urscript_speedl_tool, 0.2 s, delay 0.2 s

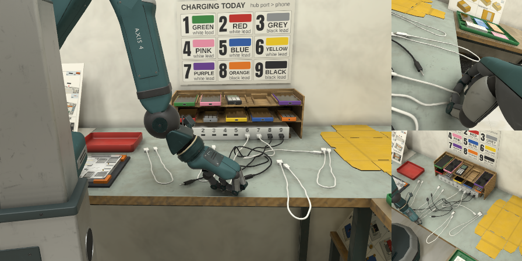R 67 360 687, 17 93 33, 89 0 -47, 0, tips 18 36 106, 19 54 108, 6 44 68. Base. Camera 1178, -1 29 96, 100 3 0

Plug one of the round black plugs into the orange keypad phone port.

speedl(in_tool([0.000, 0.000, 0.000, 0.00, 0.00, 0.00]), a=5)
rq_move(206)
set_thumb([-0.001, -0.016, -0.004])
set_index([0.000, 0.000, 0.000])
set_middle([0.000, 0.001, 0.019])
set_base([0.000, 0.000, 0.00])
